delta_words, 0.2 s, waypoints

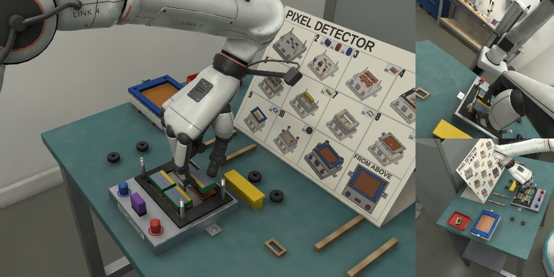R -20 537 624, 0 100 0, -81 0 -59, 13, tips 22 44 176, 22 92 178, 9 64 89, -14 61 80, -31 59 72. Base. Camera 611, -1 59 81, 100 2 0

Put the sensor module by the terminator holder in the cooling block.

R right 1 down 2 away 1 ccw 1 close 13t501509498i501491498m500500500r500500500l501500501 B500500500
